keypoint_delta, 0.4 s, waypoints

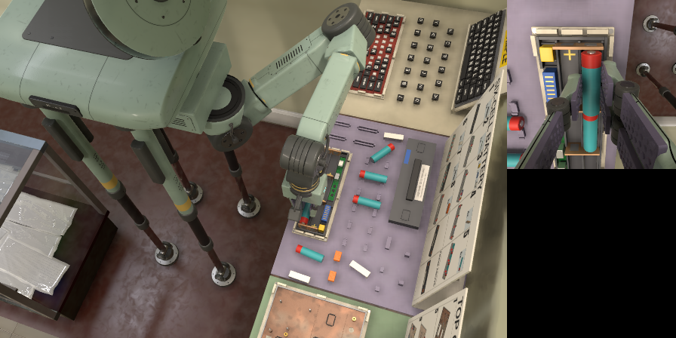R -17 1123 498, 0 100 0, -95 0 32, 17. Camera 1991, -11 87 47, 99 12 0

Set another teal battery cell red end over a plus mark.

R500509501493501502508501497
